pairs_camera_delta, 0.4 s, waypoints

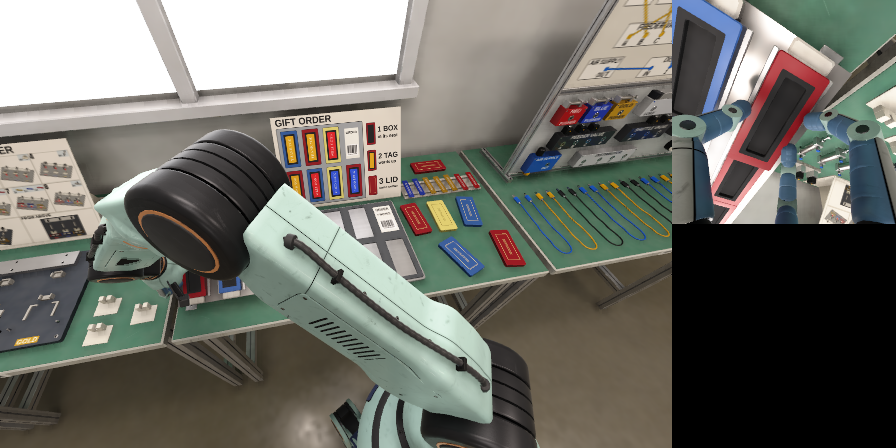R -384 126 696, -7 27 96, -98 14 -12, 54, tips 0 -45 147, 22 19 144, -22 20 145. Base. Head -34 51. Camera 1525, 0 -63 -77

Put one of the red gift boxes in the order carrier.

position x=+0 y=+2 z=+9 rotation rx=+0.0 ry=+0.1 rz=+0.0 grip=-16 thumb thumb_x=+0 thumb_y=+4 thumb_z=+0 index index_x=-1 index_y=-2 index_z=+0 middle middle_x=+2 middle_y=-3 middle_z=+0 | base forward=+0 left=+0 turn_left=+0.0
